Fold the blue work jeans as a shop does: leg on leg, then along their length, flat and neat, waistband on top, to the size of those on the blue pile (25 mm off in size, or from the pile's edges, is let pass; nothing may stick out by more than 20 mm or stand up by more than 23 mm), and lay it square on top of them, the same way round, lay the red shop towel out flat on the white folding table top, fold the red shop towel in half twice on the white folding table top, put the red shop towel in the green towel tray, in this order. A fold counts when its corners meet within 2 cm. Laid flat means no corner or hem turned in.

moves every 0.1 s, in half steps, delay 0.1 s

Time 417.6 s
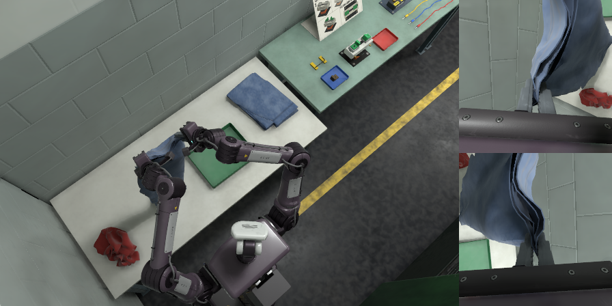C568 R452838403433566533455428553006e564829378 L421837379464574557547567443008e445821273

R521510480 L522506481
R523508480 L523506480
R523508480e518502498 L523506480
R523508480 L525504478
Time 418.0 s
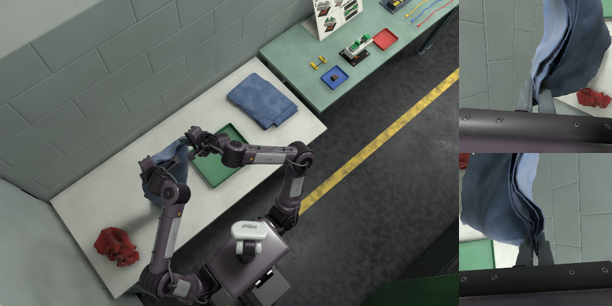C568 R456840400433567533455428554006e567830379 L425838376464574557547567442008e444821270

R523506480 L523506477
R521506480 L522506479
R521508480 L519506479
R522510481 L519506479
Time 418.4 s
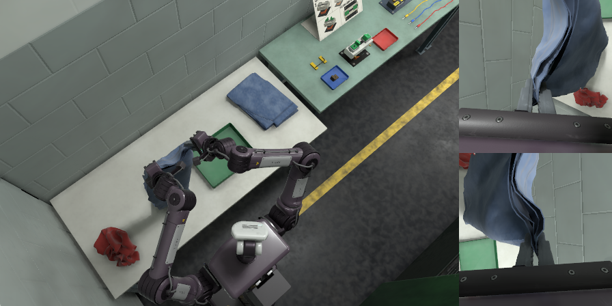C568 R461842396433567533455428554006e572831379 L430840372464574557547567443008e443821266

R522510481 L522506479
R521506480 L521506480e502498487
R515502486 L513502487
hold
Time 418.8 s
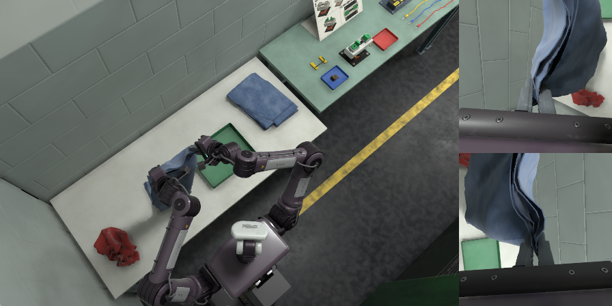C568 R465844393433567533455428553006e576832380 L434842369464574557547567443008e443821262

L502498497
hold
hold
hold
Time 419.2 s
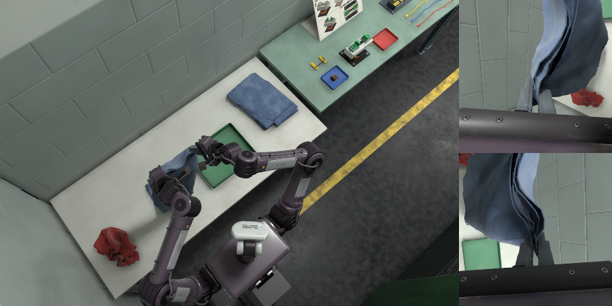C568 R465844393433567533455429554006e576833380 L434843369464574557547567442008e443821262

L503496492500502500500
R503496495
L503496495
R499498497498500499500 L502496497
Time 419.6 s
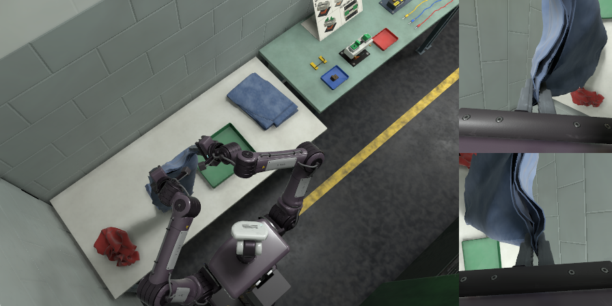C568 R465844393433567533455429554006e576832380 L434843368465574557546567442008e443821262

hold
R501498498
hold
hold
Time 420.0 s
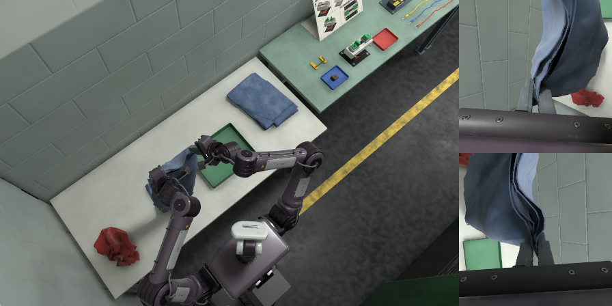C568 R464844393434567532455429554006e576832380 L434843369465574557546567442008e443821262

hold
hold
hold
hold
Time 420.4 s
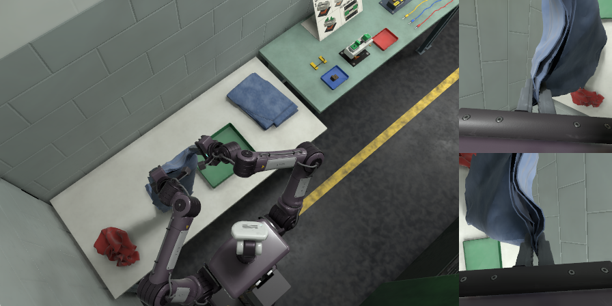C568 R465844393434567532455429554006e576832380 L434843368465574557546567442008e443821262

hold
hold
hold
hold
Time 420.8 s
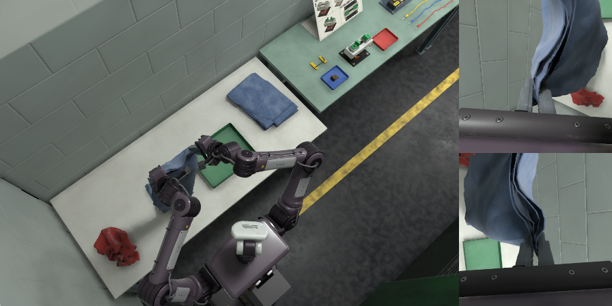C568 R465844393434567532455429554006e576832380 L434843369465574557546567442008e443821262

hold
hold
hold
hold
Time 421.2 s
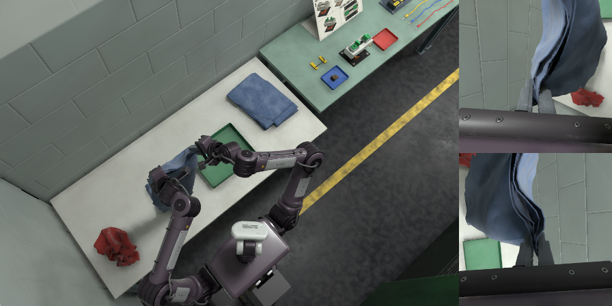C568 R465844393434567532455429554006e576832380 L434843369465574557546567442008e443821262

hold
hold
hold
hold
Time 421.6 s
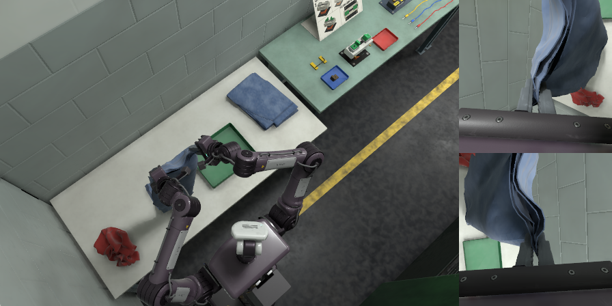C568 R465844393434567532455429554006e576832380 L434843369465574557546567442008e443821262

hold
hold
hold
hold
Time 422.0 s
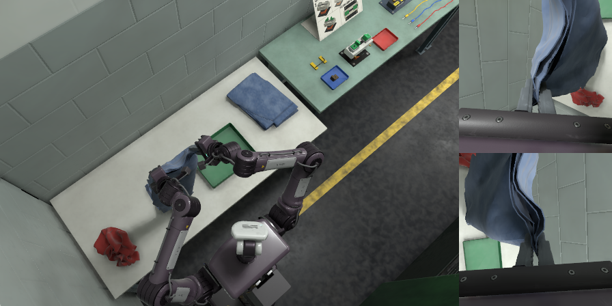C568 R465844393434567532455429554006e576832380 L434843369465574557546567442008e443821262

hold
hold
hold
hold
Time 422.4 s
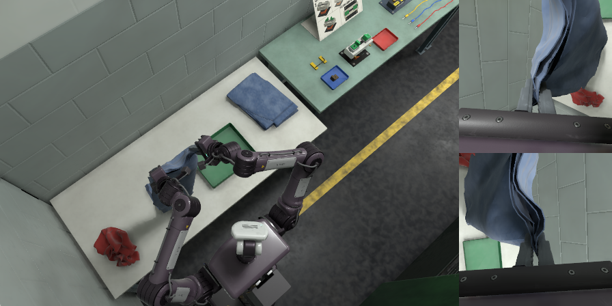C568 R465844393434567532455429554006e576832380 L434843369465574557546567442008e443821262

hold
hold
hold
hold
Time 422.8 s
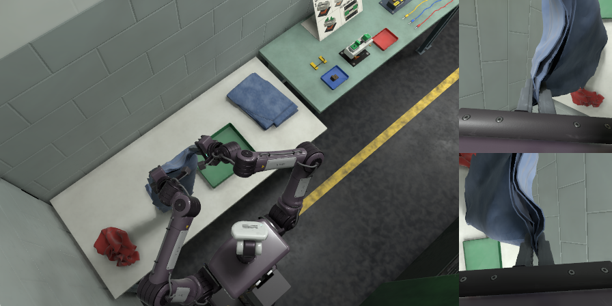C568 R465844393434567532455429554006e576832380 L434843369465574557546567442008e443821262

hold
hold
hold
hold
hold
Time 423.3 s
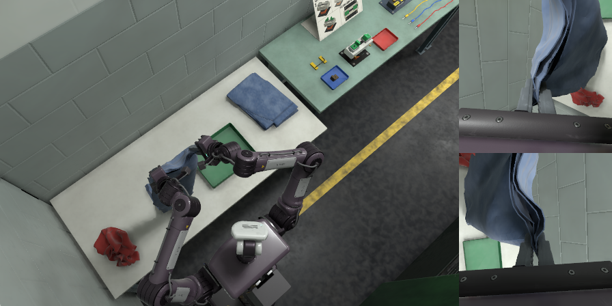C568 R465844393434567532455429554006e576832380 L434843369465574557546567442008e443821262

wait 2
L502496497
R501498498 L501496498 B498500500
R499498502 L497498501 B497500500
R496498502 L497496501 B495500500
R495498504 L496496502 B494500500
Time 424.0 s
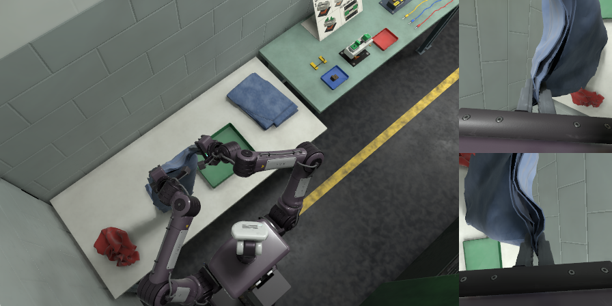C568 R465844394434567532455429554006e576832380 L434843369465574557546567442008e443821262

R494498505 L494496505 B493500500
R493496507 L493496507 B492500500
R490498510 L490496510 B490500500
R489498512 L489496512 B489500500
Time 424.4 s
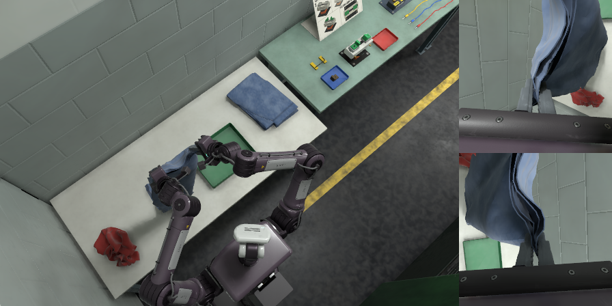C568 R465844393434567532455429554006e576832378 L434843369465574557546567442008e445821262

R488496514 L488496511 B488500500
R487498513 L487496513 B487500500
R485498514 L485496514 B487500500
R484498516 L486496517 B486500500
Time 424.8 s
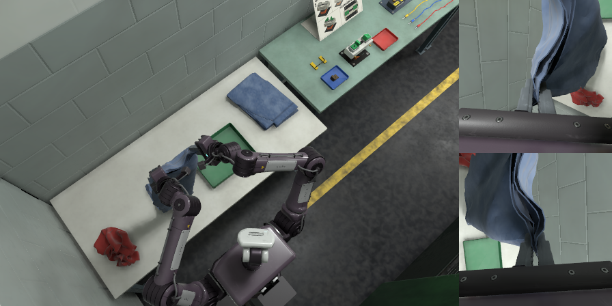C568 R465844393434567532455429554006e577832374 L434843368465574557547567442008e448822261

R483498518 L483496518 B485499500
R484498520e482496498 L483498518 B484499500
R484496520 L485496519 B484500500
R485496519 L485496519 B484500499
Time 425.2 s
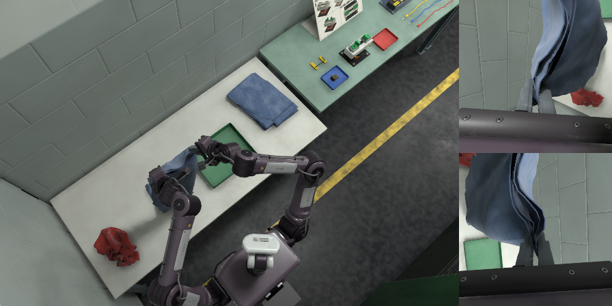C568 R465844393434568532455429554006e578831368 L434843368465574557546567442008e454822260

R483498518 L483496518 B484500499
R482498519 L482496519 B484500500
R481498521 L480498518 B484500500
R481498521 L480498518 B484500500
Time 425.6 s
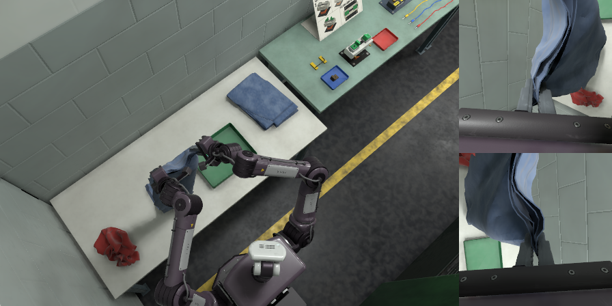C568 R465844393434567532455429554006e578831364 L435842368465574557546567442008e457823260

R483498518 L483496518 B484500500
R486498517 L486494517 B485500500
R486498517 L486496517e511502527 B486500500
R486496517 L485496514 B486500500
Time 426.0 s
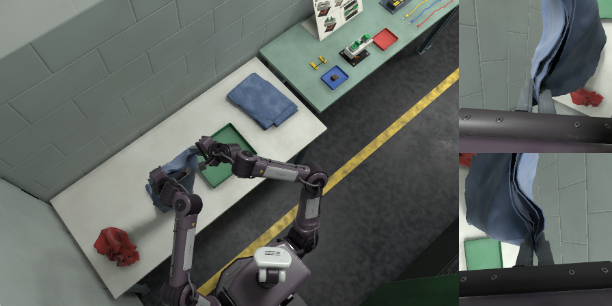C568 R465844393434568532455429554006e578831359 L434843368465574557546567442008e463824260

R487498515 L485496514 B486500500
R487498513 L487496513 B488500500
R488498511 L490496510 B489500500
R489498512 L489498509 B490500500
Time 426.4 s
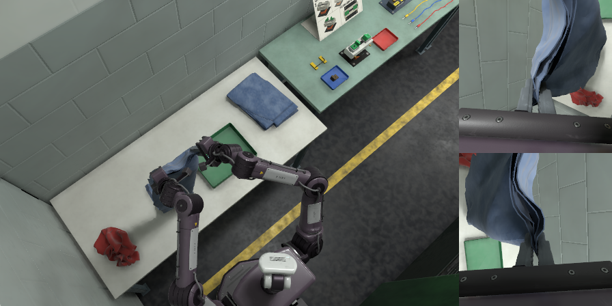C568 R466844392434567532455429554006e578832354 L435842368465574557546567442008e468824259

R492498509 L490498508 B491500500
R493496507 L493496507 B492500500
R494498505 L494496505 B493500500
R496498502 L497496501 B495499500
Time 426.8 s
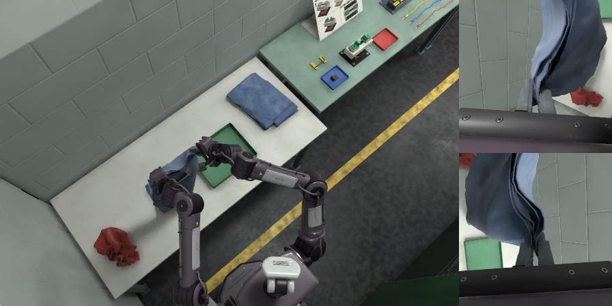C568 R465844392434567532455429554006e577832351 L435843367465574557546567442008e471825260

L500496500 B497499500
R500498500 L500496500 B498500500
hold
hold
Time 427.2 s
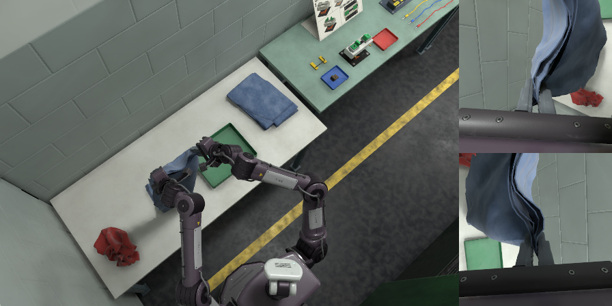C568 R466844392434567533455429554006e577832350 L435842368465574557546567442008e473826260

hold
hold
hold
hold
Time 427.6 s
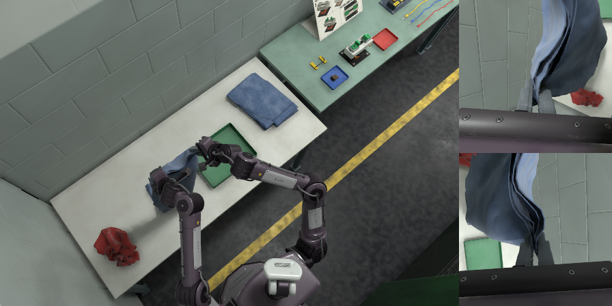C568 R465844392434567532455429554006e577832350 L435843368465574557546567442008e473826260

hold
hold
hold
hold
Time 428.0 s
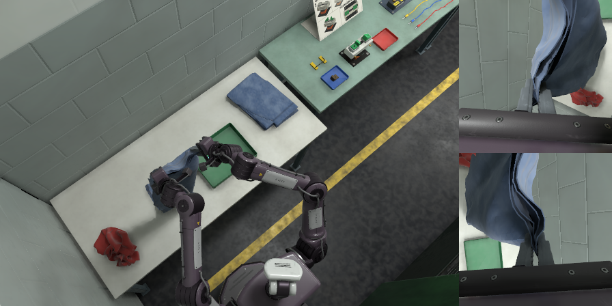C568 R466844392434567533455429554006e577832350 L435842367465574557546567442008e473826260

L502498494
hold
hold
hold
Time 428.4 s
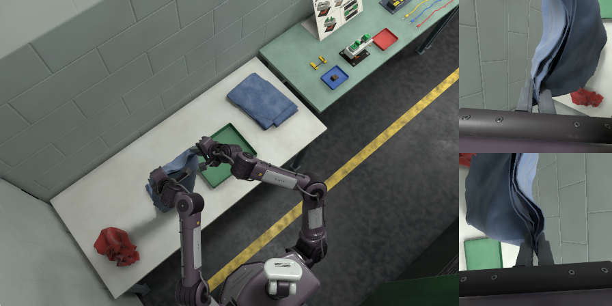C568 R465844392434567533455429554006e577832350 L435843368465574557546567442008e473826260

hold
hold
hold
hold
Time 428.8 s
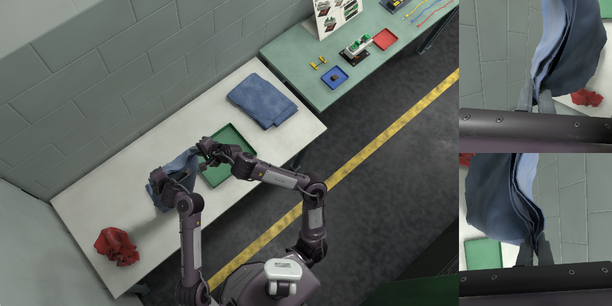C568 R466844392434567533455429554006e577832350 L435843367465574557546567442008e473826260

hold
hold
hold
hold
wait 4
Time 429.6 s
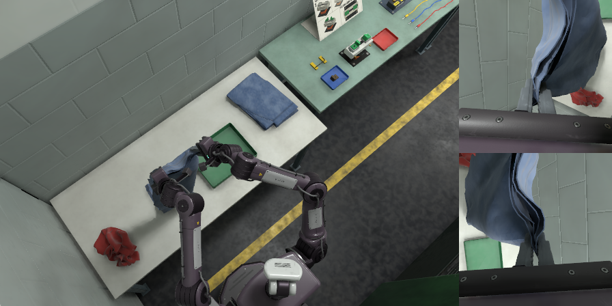C568 R466844392434567533455429554006e577832350 L435843368465574557546567442008e473826260

hold
hold
hold
hold
hold
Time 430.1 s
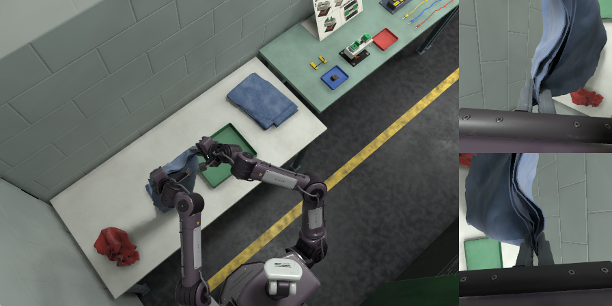C568 R466844392434567533455429554006e577832350 L435843368465574557546567442008e473826260

hold
R511498488 L509498487
R516500480 L516500477
R518498476 L521498473
R520498475 L521496473
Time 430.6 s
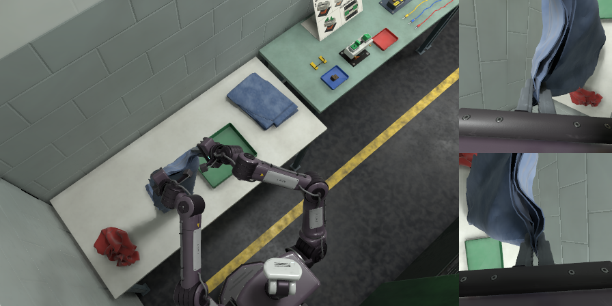C568 R467845391434567532455429554006e579832350 L436843366465574557546567442008e472825258

R518500476 L518498474
R517502478 L516500477
R515502478 L515500478
R515500478 L516500480
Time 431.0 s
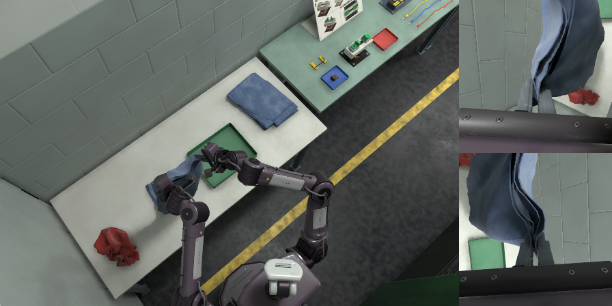C568 R471845386433567533455429554006e584832351 L440843361465574557546567442008e470824251

R517498478 L517500478
R520498475 L518500476
R521500473 L520500475
R520504475 L520500475
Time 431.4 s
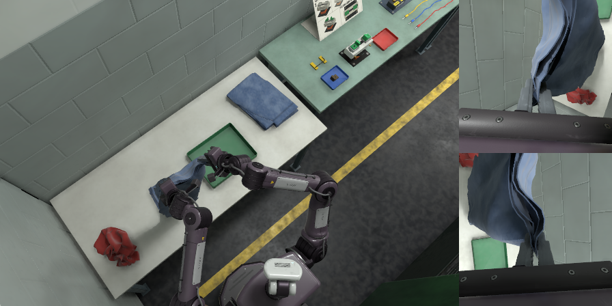C568 R474845382434567533455429554006e587832351 L443844357465574557546567442007e469823248

R518502476 L518500476
R517500478 L517500478
R516500480 L516500477
R515500478 L516500477
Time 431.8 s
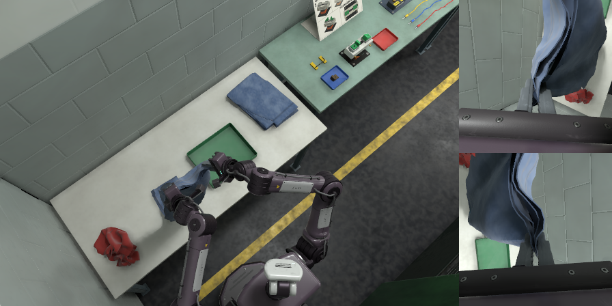C568 R478846377433567533455429554006e591833352 L447845353465574557546567442007e468823244

R518500476e512498496 L517498475
R521498476 L517498475
R521498476 L517500475
R517500478 L516500477e503498488
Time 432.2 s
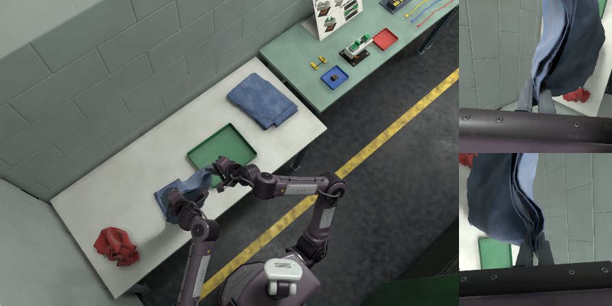C568 R481846373434567533455429554006e595833351 L450845349465574557546567442007e467823240

R516502480 L517500478500498500500
R516502480 L517500478
R516500480 L518498476
R516500480 L518498476
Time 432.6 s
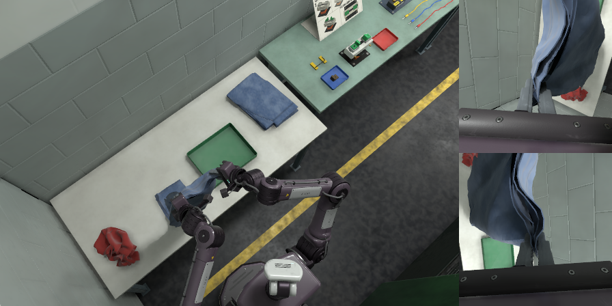C568 R485847369434567533455429554006e598834351 L454846344464574557547567442007e467823235

R516502477 L517500475
R515502478 L516500477
R510500485 L510498485
hold
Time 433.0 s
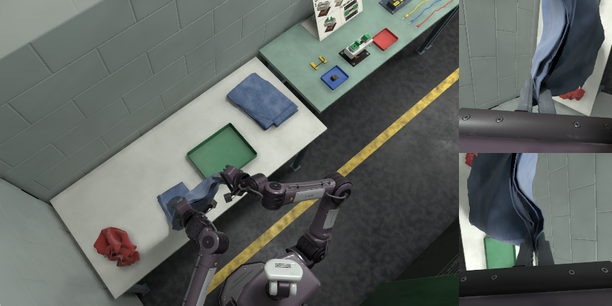C568 R488848365433567533455429554006e600834351 L457846340464574557547567442007e467823233

hold
hold
L501496496
hold
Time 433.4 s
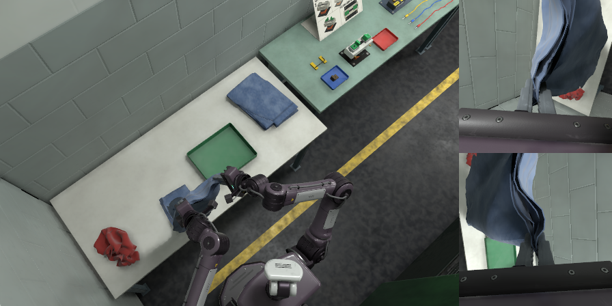C568 R488848365434567533455429554006e600834351 L457847340464574557547567442007e467823232

hold
hold
hold
hold
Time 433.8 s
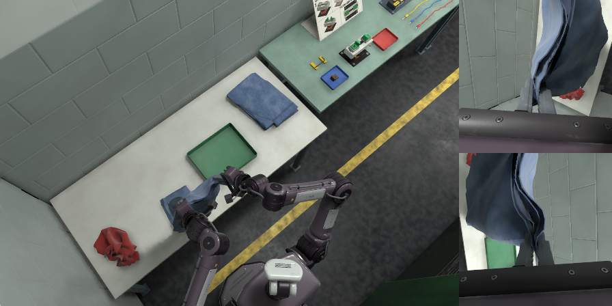C568 R488848365434567533455429554006e600834351 L457846340464574557547567442007e467823232

hold
hold
R502498497
hold
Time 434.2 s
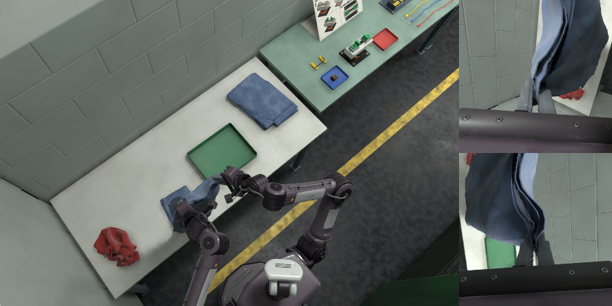C568 R488848365434567532455429554006e600834351 L457846340464574557547567442007e467823232

hold
hold
hold
hold
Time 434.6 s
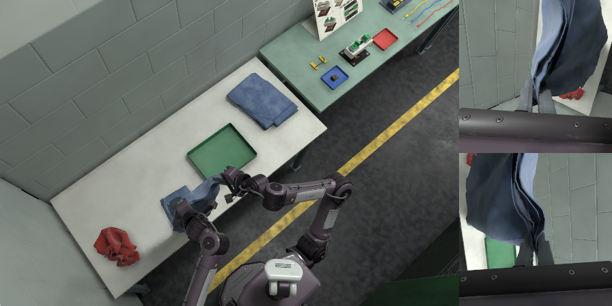C568 R488848365434567533455429554006e600834351 L457846340464574557547567442007e467823232

hold
hold
hold
hold
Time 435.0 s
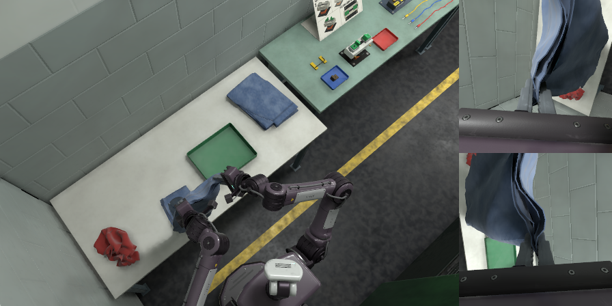C568 R488848365434567533455429554006e600834351 L457846340464574557547567442007e467823232

hold
hold
hold
hold
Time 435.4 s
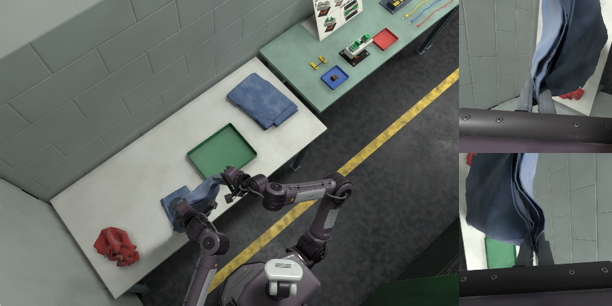C568 R488848365434567533455429554006e600834351 L457846340464574557547567442007e467823232

hold
hold
hold
R503514495 L502512497
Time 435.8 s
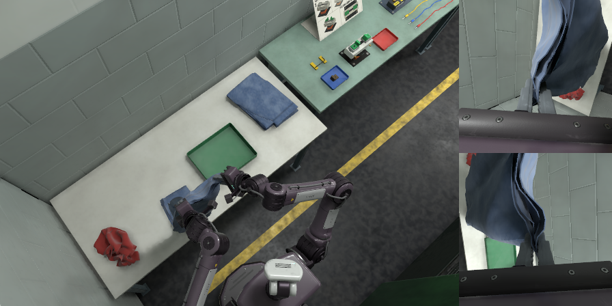C568 R488848365434567533455429554006e600834351 L457846340464574557547567442007e467823232

R503530495502500501500 L502526497502500501500
R502534497e509512511 L501532496503500502500
R502534497502500501500 L502532494
R502534497 L502532494503500502500
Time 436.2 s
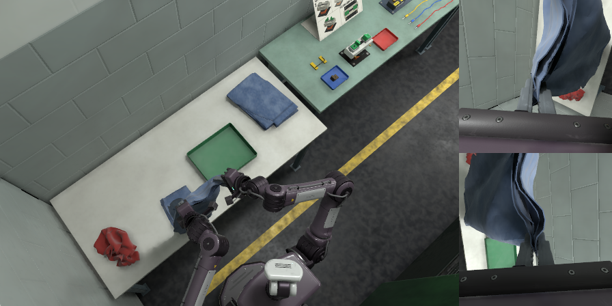C568 R488854365433567533455428554006e603837353 L457853340463573558546568443007e462825231

R503534495502500501500 L502530494
R503532495 L502530494e486508493
R502530497 L501532496502500501500
R499530497502500501500 L501530498503500502500
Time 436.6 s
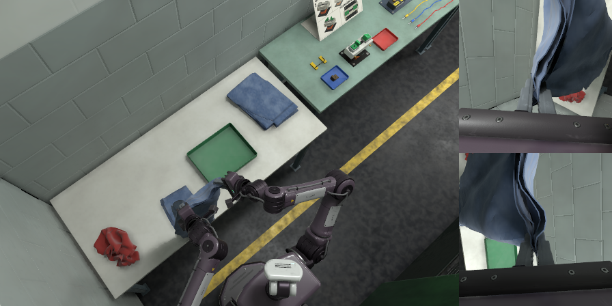C568 R488862365433566534456428553006e604840356 L456860339463572559545569444007e459827229

R497528501 L501528503
R493526507 L494526508502500501500
R488524514502500501500 L488524514
R486522517 L485524519503500499500
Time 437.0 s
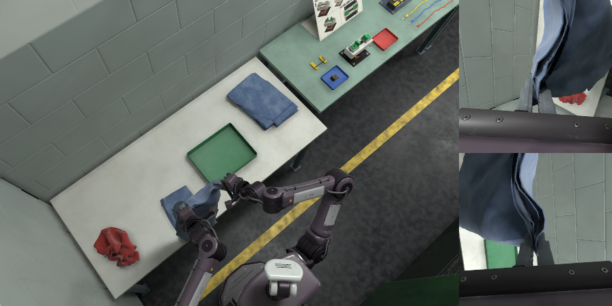C568 R487868366432565534456427552006e604842358 L456866341462571560544571445007e457828230

R485522519e489504505 L481520521
R482520519502500501500 L481518521502500501500
R482518519 L485516519
R483518522 L485518519e493504517
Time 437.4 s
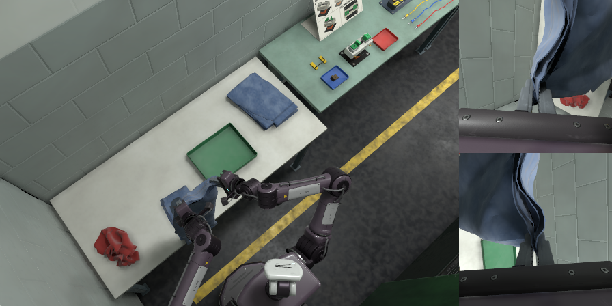C568 R483874371432564535457426552006e602843360 L451872346462570560544571446007e455830234

R484520523502500501500 L482520519502502501500
R483522522 L481520521
R483524522 L481520521502500501500
R481522521502500501500 L482520519
